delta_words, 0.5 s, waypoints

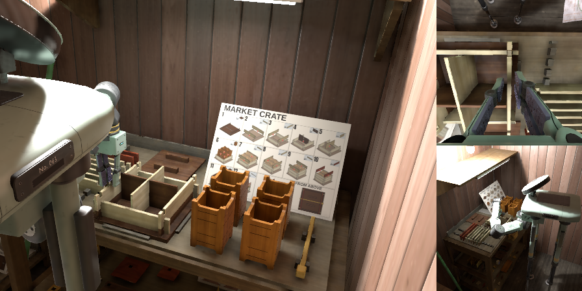R -278 548 944, 0 100 0, -94 0 34, 22. Base. Camera 663, 2 41 91, 100 -6 0

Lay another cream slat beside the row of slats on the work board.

R right 1 down 21 near 1 B500500500
